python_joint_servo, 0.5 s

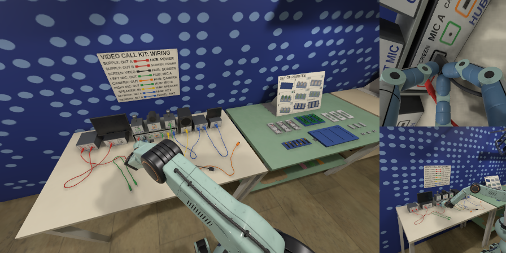R joints -37 68 67 66 -45 138, 684 363 41, 90 -9 -42, -41 5 -91, 5, tips 0 -14 147, 10 2 142, -5 4 141. Torso joints 277. Base. Head -14 44. Camera 48 190 731, 70 -17 -69, -24 -97 0
arm.servo_j([-0.652, 1.185, 1.163, 1.157, -0.785, 2.413])
arm.gripper.move(0.005)
arm.move_thumb(0.000, -0.014, 0.147)
arm.move_index(0.010, 0.002, 0.142)
arm.move_middle(-0.005, 0.004, 0.141)
torso.move(0.277)
base.move(0.000, 0.000, 0.000)
head.move(-0.244, 0.767)

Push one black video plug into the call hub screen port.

arm.servo_j([-0.657, 1.172, 1.202, 1.128, -0.807, 2.455])
arm.gripper.move(0.000)
arm.move_index(-0.003, 0.000, 0.137)
arm.move_middle(0.003, -0.001, 0.137)
base.move(0.001, 0.000, -0.001)
